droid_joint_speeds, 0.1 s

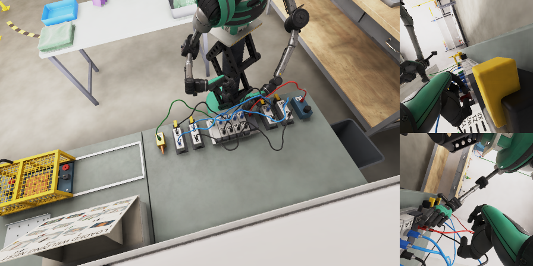R joints -27 12 49 117 110 -94 -147, 296 -340 212, 89 31 -32, -27 95 16, 22, tips 17 21 107, 17 72 108, 6 44 74, -10 40 66, -21 39 59. L joints 59 -6 -106 53 -1 25 -17, 396 -301 71, 54 -76 -35, 81 58 0, 3, tips 15 -34 106, 19 -58 108, 7 -45 62, -10 -42 56, -22 -41 51. Torso joints 371. Base. Camera 705 -821 992, -40 23 -89, 65 75 -9

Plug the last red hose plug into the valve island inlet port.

[0.00, 0.00, 0.00, 0.01, 0.00, 0.00, 0.00, 0.77, 0.000, 0.000, 0.000, 0.000, 0.000, 0.000, 0.000, 0.000, 0.000, 0.000, 0.000, 0.000, 0.000, 0.000, 0.000, 0.00, 0.01, 0.00, 0.01, 0.00, -0.01, 0.00, 1.00, 0.000, 0.000, 0.000, 0.000, 0.000, 0.000, 0.000, 0.000, 0.000, 0.000, 0.000, 0.000, 0.000, 0.000, 0.000, 0.000, 0.000, 0.000, 0.00]
